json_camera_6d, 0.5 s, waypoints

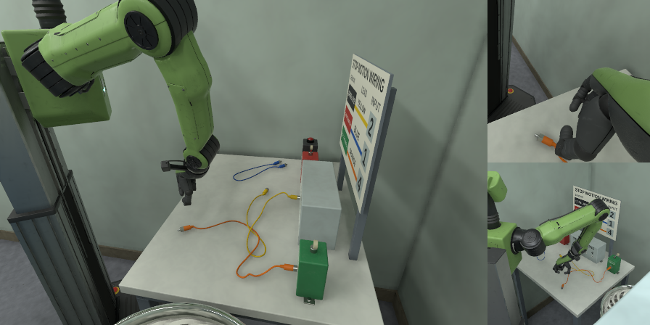R -172 108 767, -11 91 39, -39 -40 83, 14, tips 17 26 107, 17 67 108, 6 43 74, -10 40 66. Base. Camera 1406, -2 -89 -45
{"arm": {"position": [-0.172, 0.108, 0.767], "rotation": [-0.915, 0.059, -0.400, -0.388, -0.403, 0.829], "gripper": 0.014, "thumb": [0.017, 0.026, 0.107], "index": [0.017, 0.067, 0.108], "middle": [0.006, 0.043, 0.074], "ring": [-0.010, 0.040, 0.066]}, "base": [0.000, 0.000, 0.000]}

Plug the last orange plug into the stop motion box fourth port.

{"arm": {"position": [-0.169, 0.205, 0.816], "rotation": [-0.914, 0.060, -0.400, -0.389, -0.403, 0.828], "gripper": 0.014, "thumb": [0.017, 0.027, 0.106], "index": [0.017, 0.068, 0.108], "middle": [0.007, 0.043, 0.074], "ring": [-0.010, 0.040, 0.067]}, "base": [0.000, 0.000, 0.000]}
